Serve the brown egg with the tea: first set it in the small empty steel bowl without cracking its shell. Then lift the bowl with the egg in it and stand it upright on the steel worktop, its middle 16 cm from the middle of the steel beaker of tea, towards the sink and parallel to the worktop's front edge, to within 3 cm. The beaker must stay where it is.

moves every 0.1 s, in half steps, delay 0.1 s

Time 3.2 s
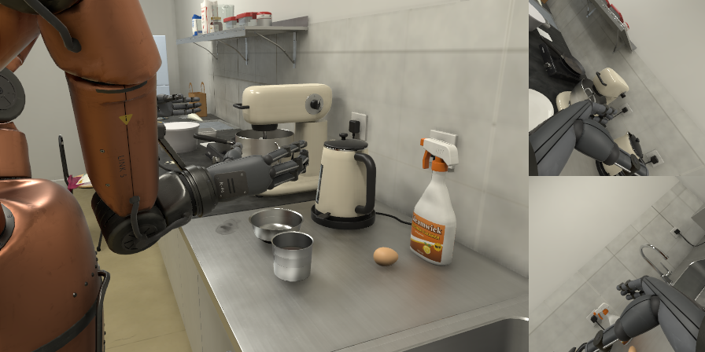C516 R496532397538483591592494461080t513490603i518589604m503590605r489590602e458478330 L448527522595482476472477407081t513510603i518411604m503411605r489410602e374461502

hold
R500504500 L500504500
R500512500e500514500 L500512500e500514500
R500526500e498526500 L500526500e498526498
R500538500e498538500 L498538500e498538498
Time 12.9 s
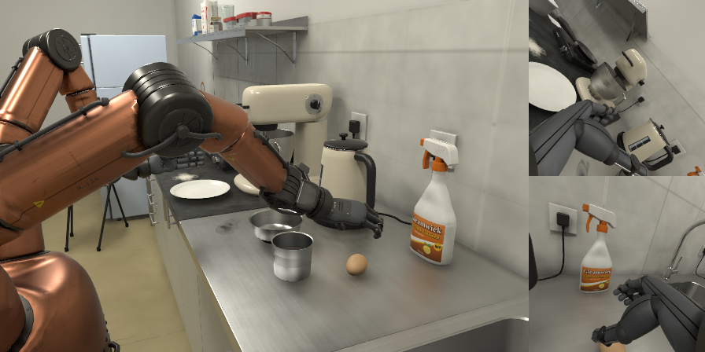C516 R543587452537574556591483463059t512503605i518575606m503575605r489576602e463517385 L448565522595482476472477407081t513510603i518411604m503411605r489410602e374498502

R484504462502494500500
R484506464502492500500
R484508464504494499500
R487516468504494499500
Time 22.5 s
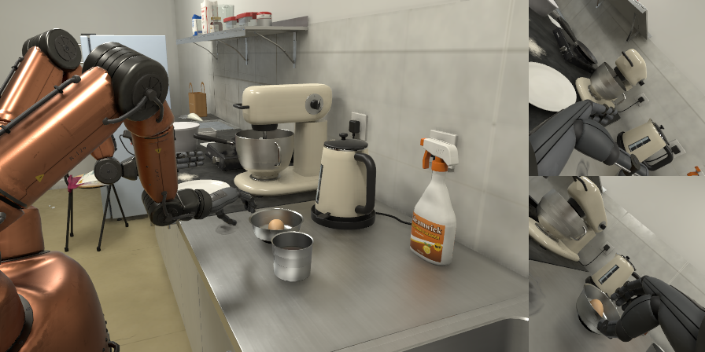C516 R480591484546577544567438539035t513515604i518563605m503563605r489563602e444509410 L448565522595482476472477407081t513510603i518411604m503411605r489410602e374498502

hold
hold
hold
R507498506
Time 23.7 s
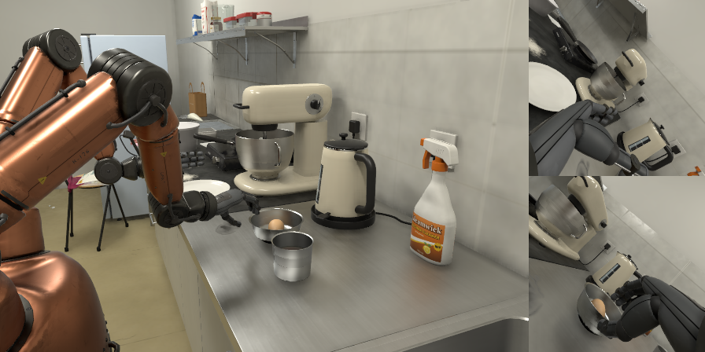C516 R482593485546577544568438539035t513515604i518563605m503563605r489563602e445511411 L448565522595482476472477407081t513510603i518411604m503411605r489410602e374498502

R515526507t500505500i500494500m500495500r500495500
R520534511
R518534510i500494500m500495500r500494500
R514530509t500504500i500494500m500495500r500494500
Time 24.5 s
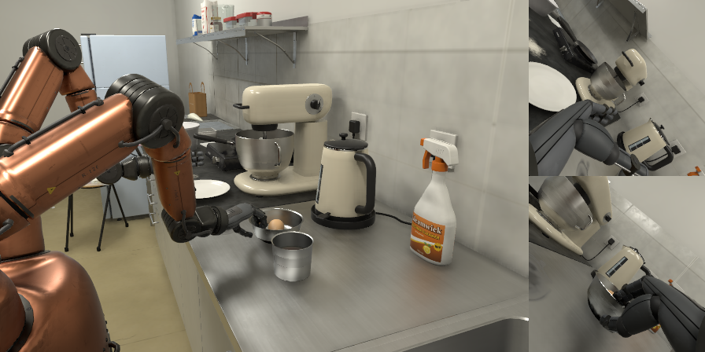C516 R488603489546577543568438539017t513523604i518551606m503553605r489552602e448521415 L449565522595482476472477407081t513510603i518411604m503411605r489410602e374498502

Rt500504500i500494500m500495500r500494500
Rt500504500i500493500m500494500r500494500
Rt500505500i500499499m500494500r500494499
Rt499505500m500494500
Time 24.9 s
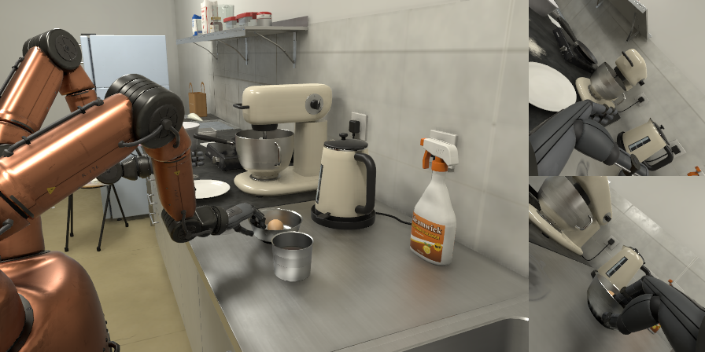C516 R488603489546577544568438539006t513528604i518545606m503547606r489545603e448521415 L449565522595482476472477407081t513510603i518411604m503411605r489410602e374498502

Rt500505498i500495498m500499499
Rt501516494i499488496m501497497r501497499
Rt503525488i498482493m501494496r501495498
Rt503528486i498481491m501493496
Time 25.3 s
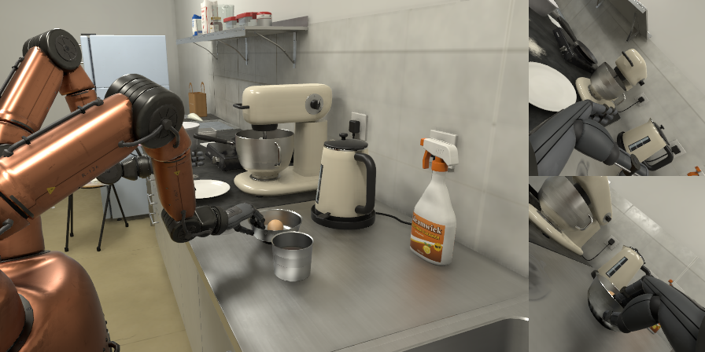C516 R488603489546577544568438539001t513530604i518544605m503543604r489544602e448521415 L448565522595482476472477407081t513510603i518411604m503411605r489410602e374498502

Ri498481491r501495498
Rt502521491i498485494m500497498r501496498
R500496500t502519492i499486494m500497499r500497499
R500482500
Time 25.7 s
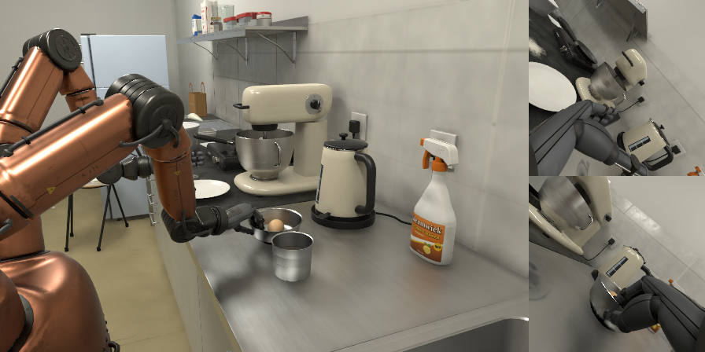C516 R488603489546578543568438539000t513531604i517543606m504542604r490542602e448521415 L448565522595482476472477407081t513510603i518411604m503411605r489410602e374498502

R500466500t501519492r500499500e499478485
R500462500
R500468498t500521491i502485493r500499500
R498480500t501523489i502483492m500497498r500498499
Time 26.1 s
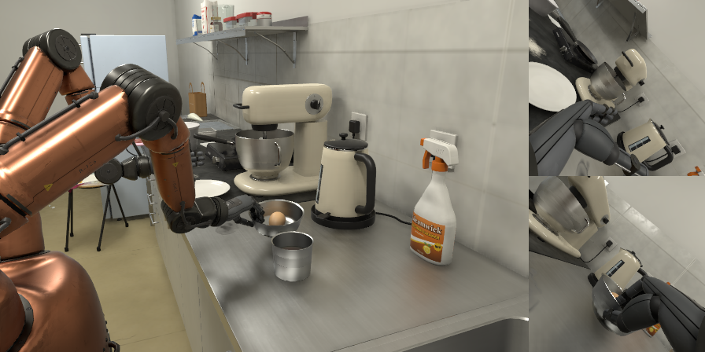C516 R488598489546577544568438539000t514531604i514543605m504542604r490541602e448517412 L448565522595482476472477407081t513510603i518411604m503411605r489410602e374498502

Rt501526487i501482491m500496497r500497499
Rt501527486m500495497r501496498
R500500498500500498500m500496498
Rt500527487
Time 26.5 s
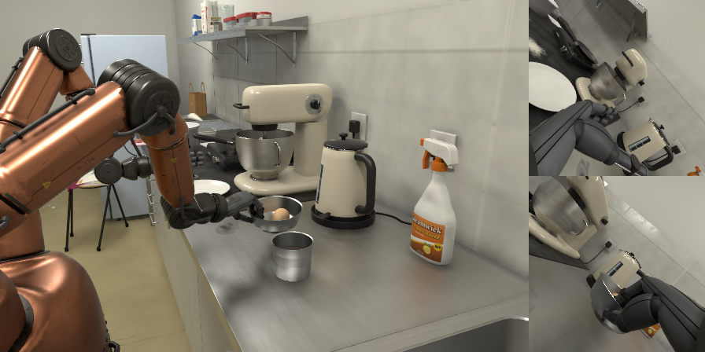C516 R488596489546577544568438539000t515531604i517543605m504541603r490540602e447515412 L449565522595482476472477407081t513510603i518411604m503411605r489410602e374498502

hold
R500496500
R500482498498500500500
R501464496496500501500t498526487i498481491
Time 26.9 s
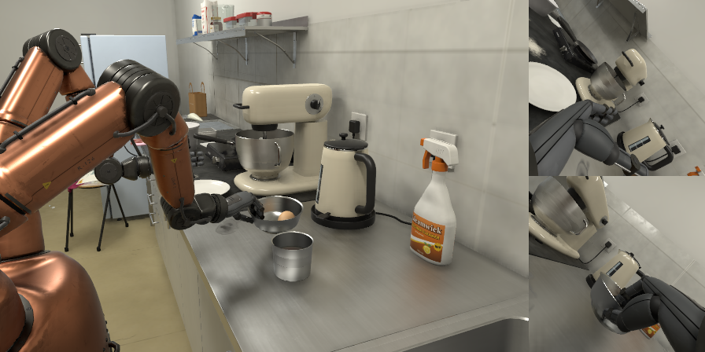C516 R488595489546577543568438539000t515531604i518543605m504541604r490540602e447515412 L449565522595482476472477407081t513510603i518411604m503411605r489410602e374498502

R503446488493502503500
R505436479491502502500
R509436461491502502500
R512446445491504502500
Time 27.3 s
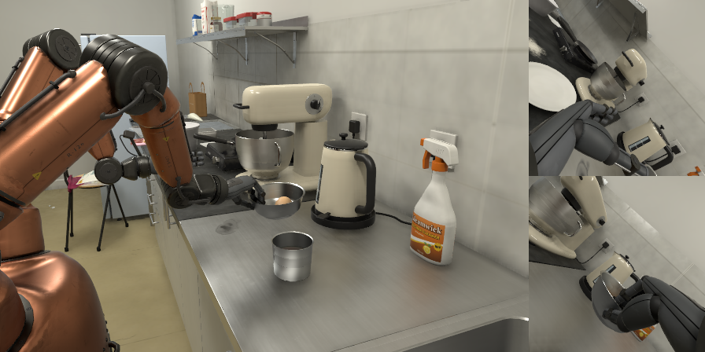C516 R489584485545580539569441542000t515531604i518543606m504541604r490540602e444506406 L448565522595482476472477407081t513510603i518411604m503411605r489410602e374498502

R518462428494506501500
R522476413498506500500
R524488401500506500500
R525494397500506500500
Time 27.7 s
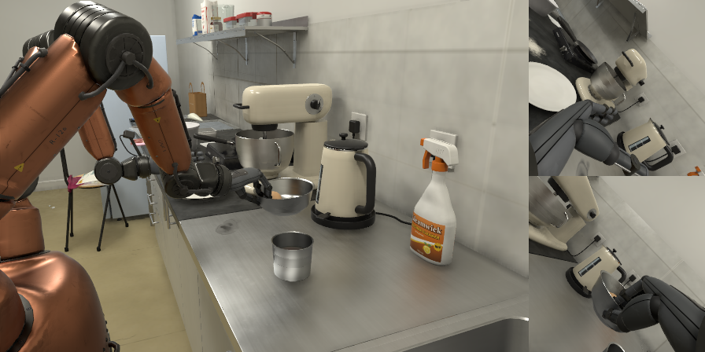C516 R493577468546582534571443541000t515531604i518542606m504541604r490540602e443497394 L448565522595482476472477407081t513510603i518411604m503411605r489410602e374498502

R525498397500508500500t497526486m500497498r501496498
R525500399500508500500
R523500399500508500500
R523498397500506500500
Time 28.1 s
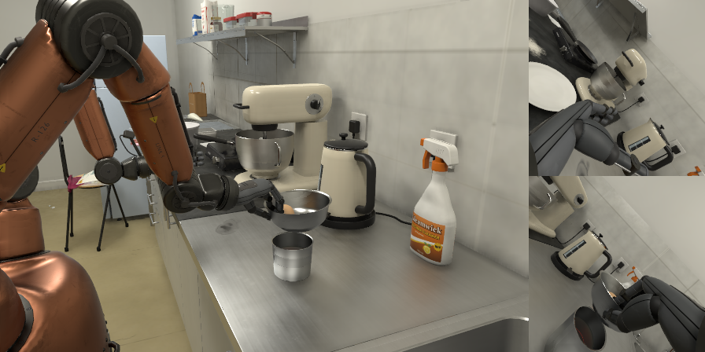C516 R498577449547582532573443538000t514531604i518542606m503541604r490540602e444492380 L448565522595482476472477407081t513510603i518411604m503411605r489410602e374498502

R525502397500506500500
R524506403500506500500
R523516409500506500500
R518528418500506500500
